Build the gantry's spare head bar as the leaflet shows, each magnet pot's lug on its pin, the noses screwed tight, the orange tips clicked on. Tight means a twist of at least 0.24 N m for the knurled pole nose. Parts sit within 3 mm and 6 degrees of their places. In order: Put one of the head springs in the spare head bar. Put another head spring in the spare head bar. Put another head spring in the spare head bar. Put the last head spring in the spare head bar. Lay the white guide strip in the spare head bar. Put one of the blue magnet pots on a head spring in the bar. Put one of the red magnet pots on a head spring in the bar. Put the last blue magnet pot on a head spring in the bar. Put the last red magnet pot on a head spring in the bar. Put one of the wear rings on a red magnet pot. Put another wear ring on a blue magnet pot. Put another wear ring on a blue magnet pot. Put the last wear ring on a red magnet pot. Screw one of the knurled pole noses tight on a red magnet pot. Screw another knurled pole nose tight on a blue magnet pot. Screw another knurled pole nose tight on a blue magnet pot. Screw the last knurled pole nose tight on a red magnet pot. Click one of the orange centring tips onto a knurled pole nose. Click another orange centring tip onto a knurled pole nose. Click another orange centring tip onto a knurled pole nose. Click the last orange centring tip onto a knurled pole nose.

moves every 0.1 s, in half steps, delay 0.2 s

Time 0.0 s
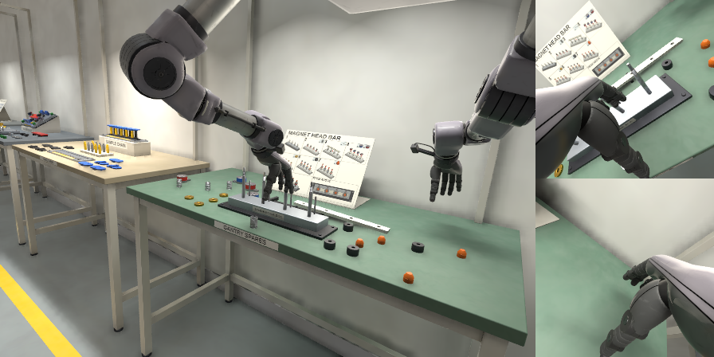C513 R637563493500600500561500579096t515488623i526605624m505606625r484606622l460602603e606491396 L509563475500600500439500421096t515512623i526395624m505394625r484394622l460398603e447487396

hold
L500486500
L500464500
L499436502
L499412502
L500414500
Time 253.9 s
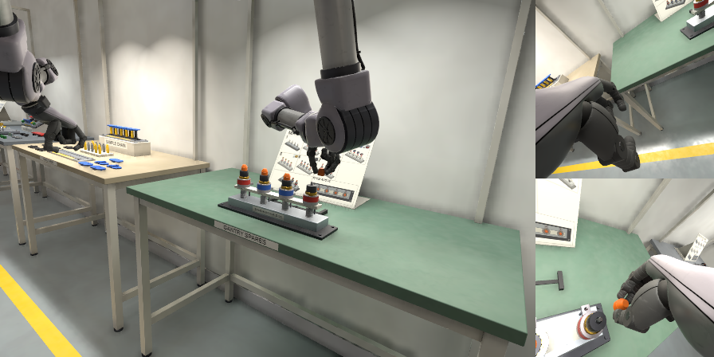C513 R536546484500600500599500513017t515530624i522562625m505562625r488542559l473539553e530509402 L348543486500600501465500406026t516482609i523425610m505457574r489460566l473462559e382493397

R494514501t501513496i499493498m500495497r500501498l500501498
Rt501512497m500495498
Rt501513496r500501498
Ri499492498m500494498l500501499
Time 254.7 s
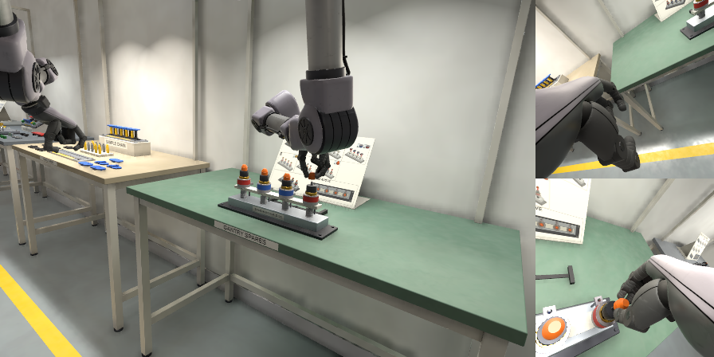C513 R535550485500600500599500513014t515532624i522562625m505562625r488543556l472540551e527509402 L349543486500600500465500406026t516482609i523425610m505457574r489460566l473462559e382493397

R498510499t504533485
R498508499i498481493m500484493
R498510499m500484492
R498514499
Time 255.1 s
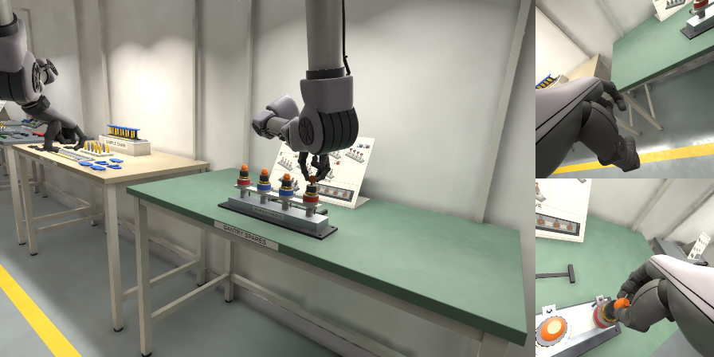C513 R535553485500600500599500513012t515534623i522561625m505561625r488543556l472540551e527509402 L349543486500600500465500406026t516482609i523425610m505457574r489460566l473462559e382493397

R498516499
R498516499
R497516498
R498516496
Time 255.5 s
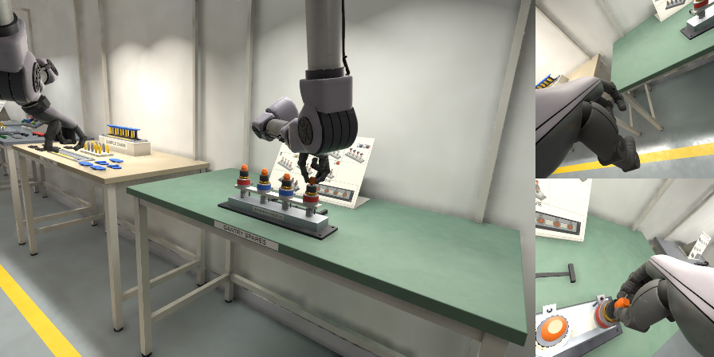C513 R535554485500600500599499513012t515534623i522561625m505561624r488543556l472540551e526509402 L349543486500600500465500406026t516482609i523425610m505457574r489460566l473462559e382493397

hold
R498510499
hold
hold
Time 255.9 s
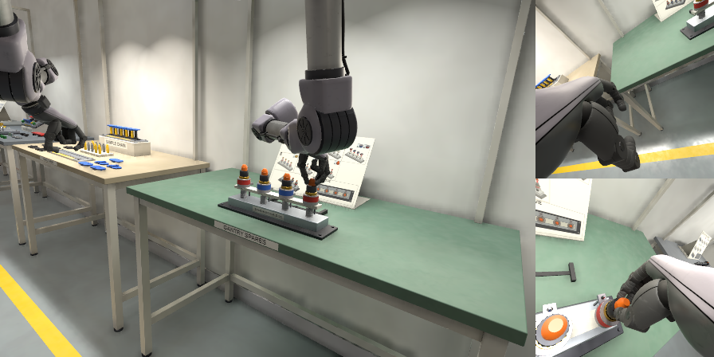C513 R535555485501600500599499513012t515534623i522560625m505561624r488543556l472540551e526509401 L349543486500600500465500406026t516482609i523425610m505457574r489460566l473462559e382493397

R498502499
R498496499t503525490i499486494m500488495
Rt501509497i500495498m500496498
Rt500499500i500499500m500500499
R498500499i500499500
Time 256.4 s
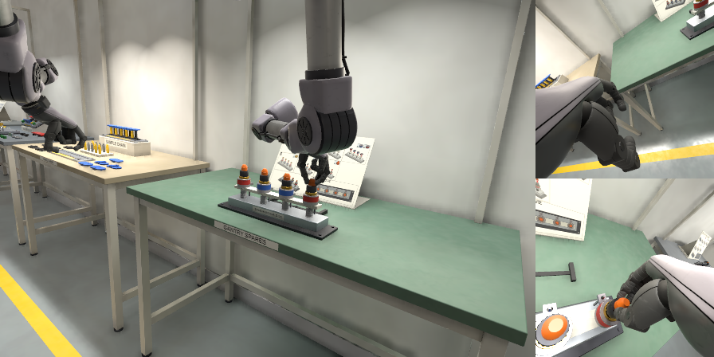C513 R535555485500600500599500513013t515533623i522561625m505562625r488543556l472540551e526509402 L349543486500600500465500406026t516482609i523425610m505457574r489460566l473462559e382493397

Rt500499500i500499500m500500499
Ri500500499
Rt499497500i500502499m500502500
Rt499493500i501507499m500507500r500499503l500499502
R500494500t500496500i500504499m500505500r500498504l500498503
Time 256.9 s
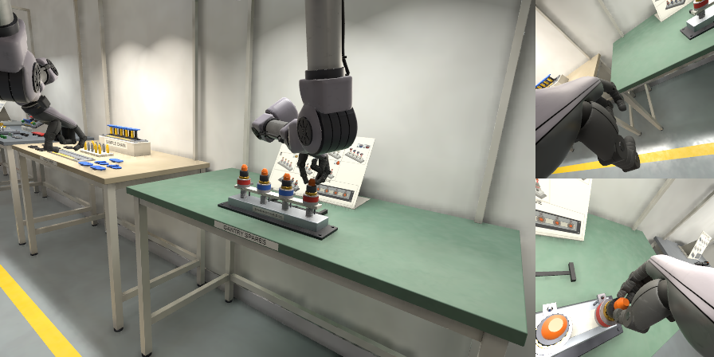C513 R535555485500600500599500513017t516531624i522564626m505564624r488543556l472540551e526509401 L349543486500600500465500406026t516482609i523425610m505457574r489460566l473462559e382493397

R500474500t500495500i501506500m500506501r500499505l500499504
R509450501t500494501i501506501m500506501r500499505l500499504
R532424506t500491501i501508501m500509501r500499505l500499504
R562412503t500489500i501509500m500510500l500499504
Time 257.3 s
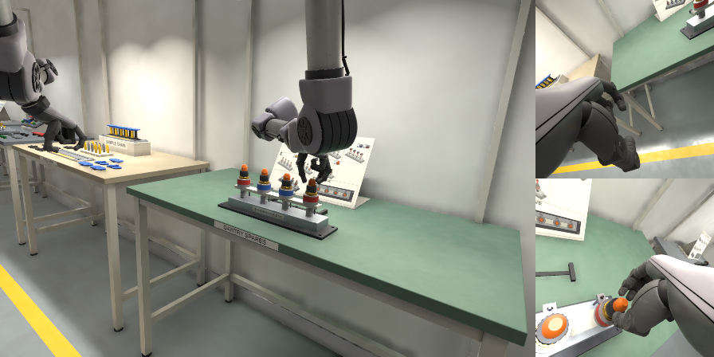C513 R535551485500600500599500513030t515525624i523570625m505571625r489541561l473539555e527509402 L349543486500600500465500406026t516482609i523425610m505457574r489460566l473462559e382493397

R590426488t500489500i501510500m500511500r500500502
R602448464t500488500i501511500m500511500r500500501
R584464430t500490500i501509500m500509500
R552470412m500505500
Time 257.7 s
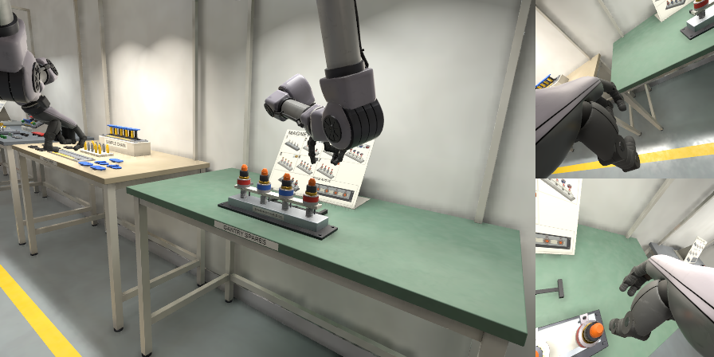C513 R548536484500600501599500513055t515513624i524582626m505583625r489540565l473538559e552501402 L349543486500600501465501406026t516482609i523425610m505457574r489460566l473462559e382493397

R521480424m500501500
R509486451
R501494475499500502500
hold
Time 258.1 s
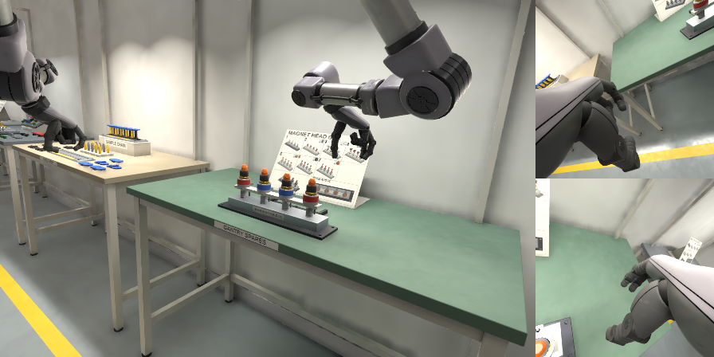C513 R558530469501600501599499513070t515505624i524589625m505590625r489540566l473538559e575484393 L349543486500600500465500406026t516482609i523425610m505457574r489460566l473462559e382493397

hold
hold
hold
hold
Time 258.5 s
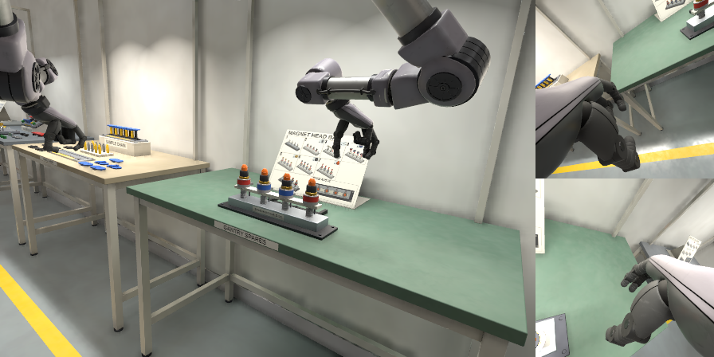C513 R558530467500600500599500513070t515504624i524589625m505589625r489540566l473538559e577483393 L349543486500600500465500406026t516482609i523425610m505457574r489460566l473462559e382493397

hold
hold
hold
hold
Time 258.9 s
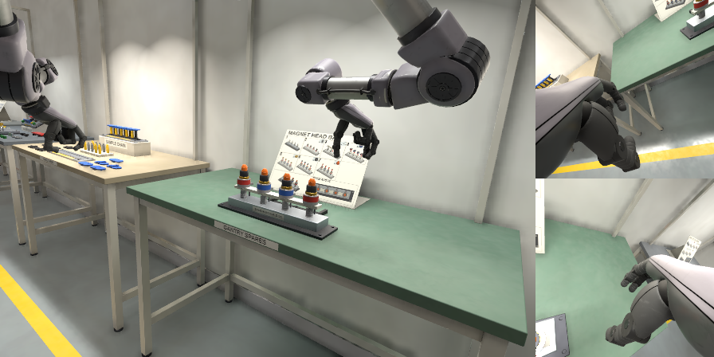C513 R558530467500600500599500513070t515504624i524589625m505589625r489540566l473538559e576483393 L349543486500600500465500406026t516482609i523425610m505457574r489460566l473462559e382493397

hold
hold
hold
hold
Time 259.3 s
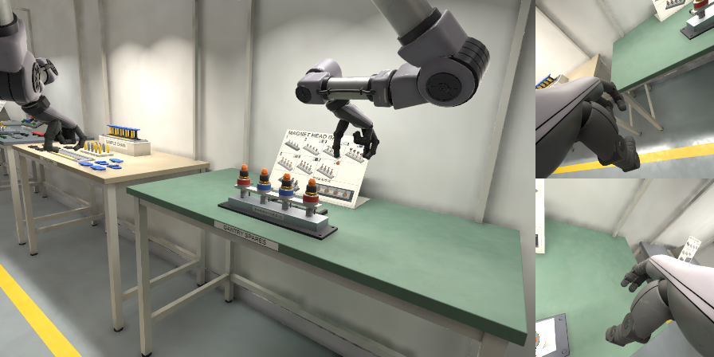C513 R558530467500600500599500513070t515504624i524589625m505589625r489540566l473538559e576483393 L349543486500600500465500406026t516482609i523425610m505457574r489460566l473462559e382493397

done
